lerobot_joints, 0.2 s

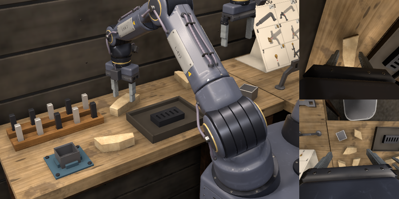R joints -11 10 6 99 -21 77 22, 403 -191 229, 0 0 -100, 0 100 0, 110. L joints -22 57 -28 65 4 63 113, 603 144 47, 0 0 -100, -94 -33 0, 62. Torso joints 455. Base. Camera -380 748 644, 71 -52 -47, -60 -80 -3
{"right_j1.pos": -10.6, "right_j2.pos": 10.2, "right_j3.pos": 5.8, "right_j4.pos": 99.3, "right_j5.pos": -20.7, "right_j6.pos": 77.3, "right_j7.pos": 22.1, "right_grip.pos": 100, "left_j1.pos": -22.3, "left_j2.pos": 57.5, "left_j3.pos": -28.4, "left_j4.pos": 65.2, "left_j5.pos": 4.1, "left_j6.pos": 62.8, "left_j7.pos": 112.8, "left_grip.pos": 56, "t1.pos": 454.7, "forward.pos": 0.0, "left.pos": 0.0, "turn_left.pos": 0.0}

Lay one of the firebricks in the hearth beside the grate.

{"right_j1.pos": -10.6, "right_j2.pos": 10.2, "right_j3.pos": 5.8, "right_j4.pos": 99.3, "right_j5.pos": -20.7, "right_j6.pos": 77.3, "right_j7.pos": 22.1, "right_grip.pos": 100, "left_j1.pos": -21.9, "left_j2.pos": 58.2, "left_j3.pos": -28.2, "left_j4.pos": 65.6, "left_j5.pos": 4.3, "left_j6.pos": 61.5, "left_j7.pos": 112.7, "left_grip.pos": 56, "t1.pos": 454.7, "forward.pos": 0.0, "left.pos": 0.0, "turn_left.pos": 0.0}
